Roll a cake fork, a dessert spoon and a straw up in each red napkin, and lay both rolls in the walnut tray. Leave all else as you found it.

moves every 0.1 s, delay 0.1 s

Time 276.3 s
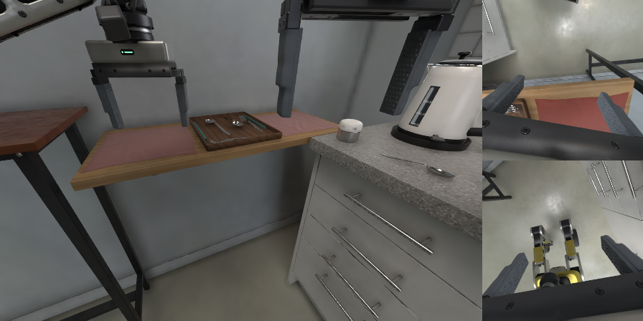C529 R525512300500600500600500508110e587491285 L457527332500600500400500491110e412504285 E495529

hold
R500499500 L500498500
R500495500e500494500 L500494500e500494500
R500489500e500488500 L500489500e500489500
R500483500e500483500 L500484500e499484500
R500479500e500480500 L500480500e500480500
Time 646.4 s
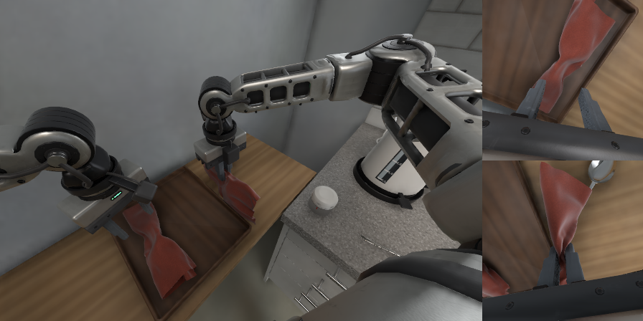C545 R488592327500600500576500564010e559526328 L445589293500600500451500413050e385537253 E478545

R501501489500504500500
R501501489500503500500
R501501488499503500500
R501501488499504500500
R501501489500504500500
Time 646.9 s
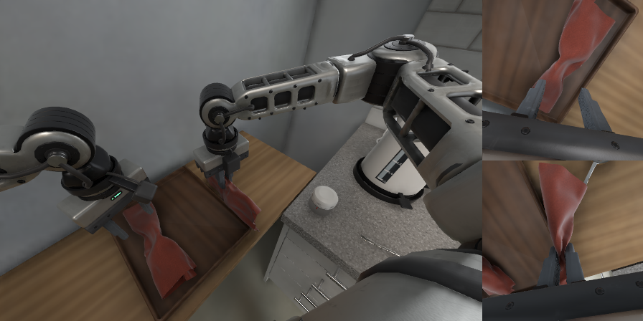C545 R488593320500600499581501559010e560527328 L445589293500600500451500413050e385537253 E478545

R502502488500503500500
R501502488500503500500
R501502489500504500500
R500502489500503500500
R500501491500503500500
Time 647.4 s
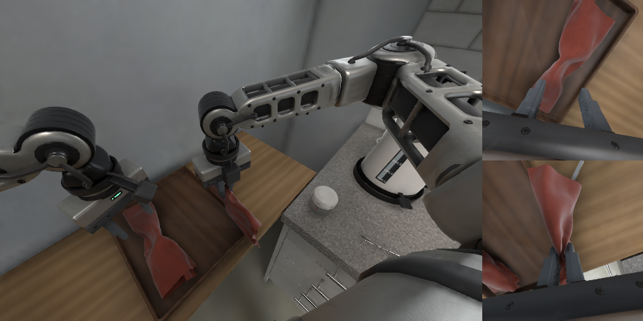C545 R489594314499600500585501553010e559527328 L445589293500600500451500413050e385537253 E478545

R500500493
R500500495500501500500
R500500497
hold
hold
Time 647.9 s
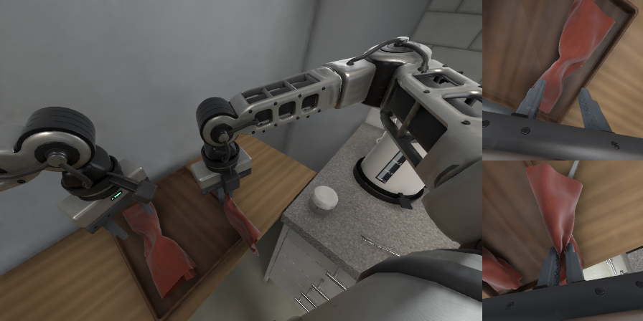C545 R489594311499600500586500551010e559527328 L445589293500600500451500413050e385537253 E478545

hold
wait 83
R500497502
R500495504500498500500
R500493507500496500500
R500491509500495499500
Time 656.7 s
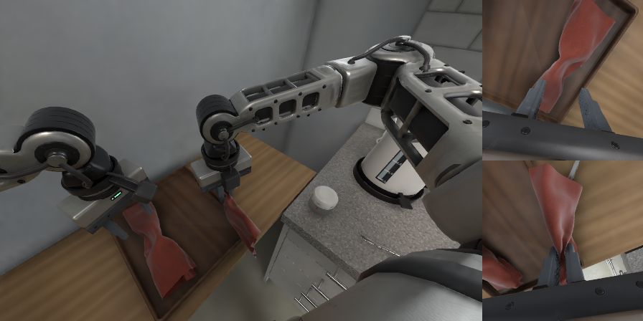C545 R489593312499600500585501553010e559526328 L445588293500600500451500413050e385537253 E478545

R500491511500495499500
R500494512500494500500
R502498512500493500500
R503501511500493500500e502497499
R503504511500493500500
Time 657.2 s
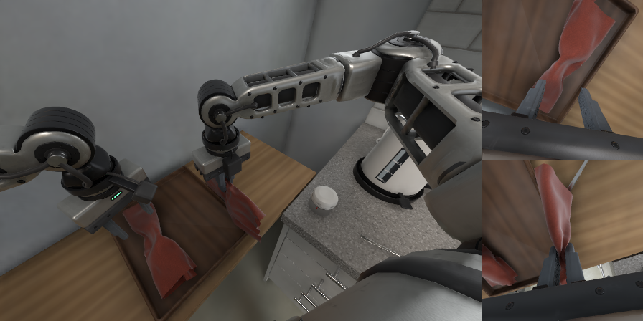C545 R489590319500600500578500562010e560525327 L445588293500600500451500413050e385537253 E478545

R504505512500493500500
R506506512500494500500
R507506512500494500500
R506507510
R506509508500498500500
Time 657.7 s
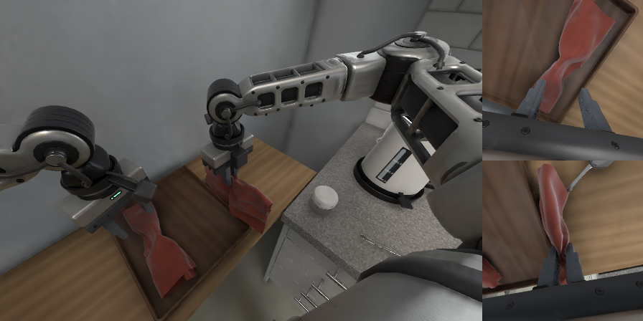C545 R492593325500600499570500571010e564526327 L445588293500600500451500413050e385537253 E478545

R507510508
R507510508501499500500
R506511508
R506511507500499500500
R507511507
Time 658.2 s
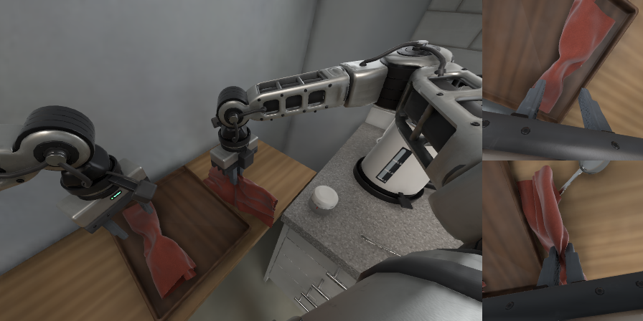C545 R496598329500600500569500573010e566529326 L445588293500600500451500413050e385537253 E478545

R506511507500499500500
R506511507
R507511507
R508511507
R507511506
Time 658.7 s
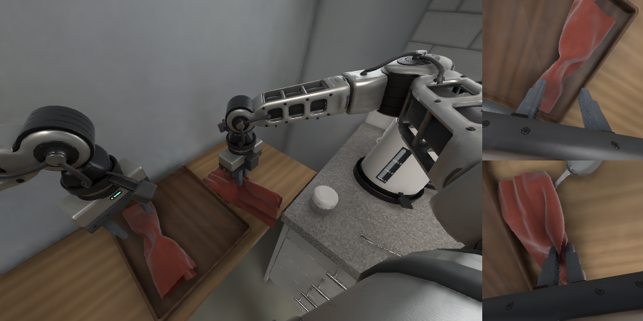C545 R500604333500600500568500574010e569532326 L445588293500600500451500413050e385537253 E478545

R505510506
R505509505
R503507503
R501505501500500500510
hold
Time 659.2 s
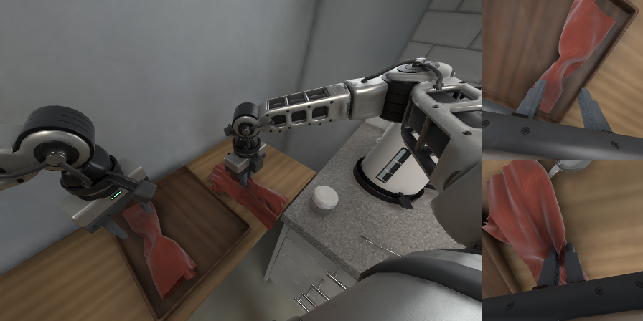C545 R502609336500600500568500574010e570534325 L445588293500600500451500413050e385537254 E478545

hold
hold
R500500499500500500514
hold
R499499500500500500504
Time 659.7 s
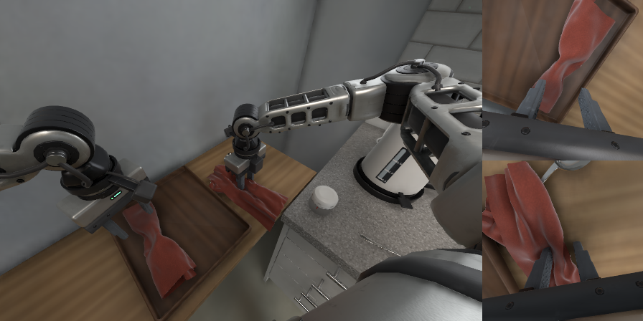C545 R502609335500600500568500574034e570534325 L445588293500600500451500413050e385537253 E478545

R499496501
R499491501
R499485503
R497480507500500500506
R493478513
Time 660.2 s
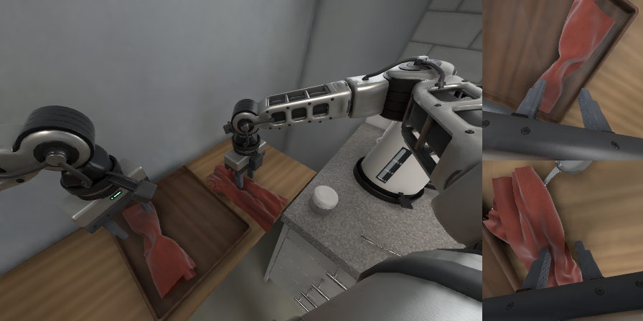C545 R501605336500600500568500574044e570531325 L445588293500600500451500413050e385537253 E478545

R490479517500500500504
R488482521
R487487522
R487492520
R489496516e484497503
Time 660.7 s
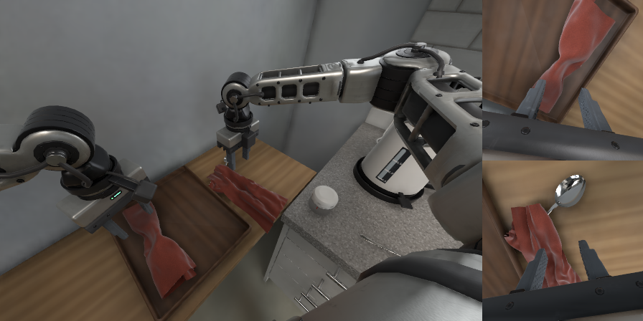C545 R495595347500600500568500574048e563529327 L445588293500600500451500413050e385537253 E478545

R494498509e492495501
R498499503500500500505e498497500
R500500500500500500500
R500500500500500500497
hold
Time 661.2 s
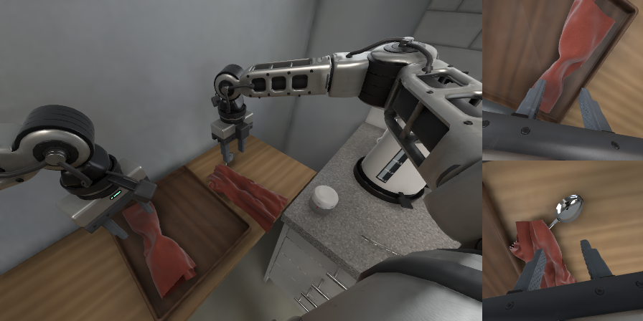C545 R493594350500600499568500574053e560527328 L445588293500600500451500413050e385537253 E478545

hold
R500501501500502500500 L499500499
R499501502500505500497 L499500497500500500503
R498501502500508500507 L497500496
R497500502501511500497 L496500496500500500495
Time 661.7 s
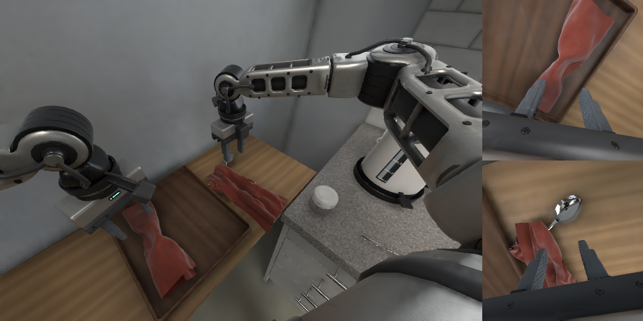C545 R493594350500600499571500570047e560528328 L444588293500600500451500413053e384537252 E478545

R496500502501513500500 L496500495
R496500503500514500496 L495500494
R496501503500515500500 L495500493
R496501503500515500497 L495501493
R497501502500515500500 L495501494
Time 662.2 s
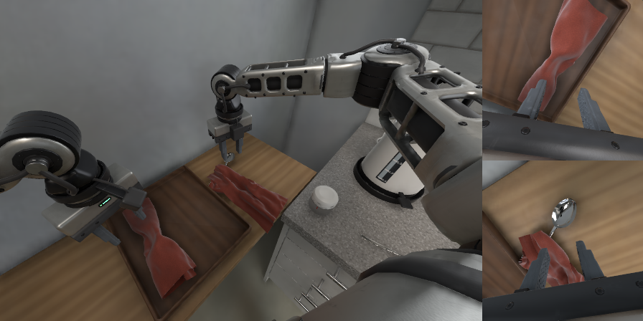C545 R491595352501600500587500549038e557528328 L442588289500600500451500413048e382537249 E478545

R497501502500515501500 L495500494500500500497
R497501503501515501500 L495499494
R497502503501515500496 L496499494499500500497
R497503502500515500500 L495500494
R496503501500515500500 L495500494
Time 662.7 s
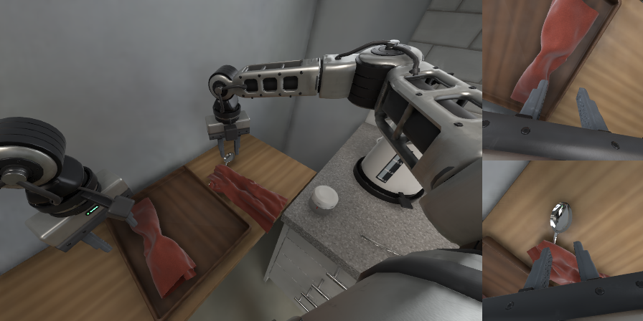C545 R489596353500600500597500522034e556529328 L439588286500600500451500413044e380537245 E478545

R496503501500515500500 L495500494
R497503501500515500500 L494500494
R498505501500515500500 L494500494
R498506501500515500496 L495500494500500500497
R498505502500515500500 L496500494500500500507
